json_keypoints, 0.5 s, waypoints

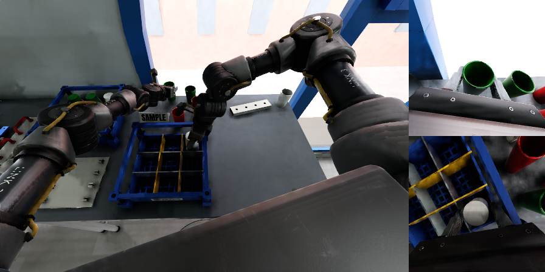R 478 -79 930, 16 31 -94, 87 -50 -1, 62. L 823 -50 938, 77 -44 -46, -50 -87 0, 55. Base. Head -17 54. Camera 120 -22 1450, 56 -17 -81, -29 -96 0
{"right": {"points": [458.7, -115.3, 1043.0, 442.7, -58.3, 930.8, 513.9, -98.9, 930.0]}, "left": {"points": [730.7, 2.9, 993.3, 804.2, -82.6, 937.7, 841.5, -17.5, 937.6]}, "base": [0.0, 0.0, 0.000], "head": [-0.299, 0.949]}

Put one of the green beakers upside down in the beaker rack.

{"right": {"points": [456.3, -113.7, 1086.0, 439.8, -50.0, 976.4, 516.4, -92.8, 975.1]}, "left": {"points": [681.5, 51.3, 1058.1, 751.1, -44.9, 1021.3, 780.8, 7.9, 997.2]}}
